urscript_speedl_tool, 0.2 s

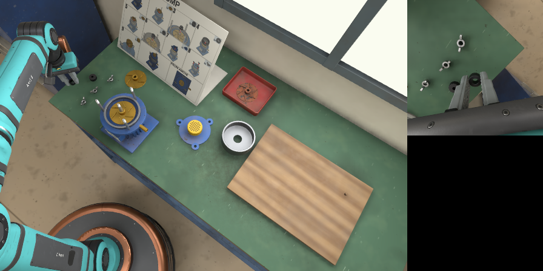R -453 860 545, 0 100 0, -96 0 -27, 21. Camera 922, 2 93 37, 100 -2 0

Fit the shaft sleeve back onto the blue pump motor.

speedl(in_tool([0.076, -0.062, -0.211, 0.00, 0.00, 0.00]), a=5)
rq_move(254)
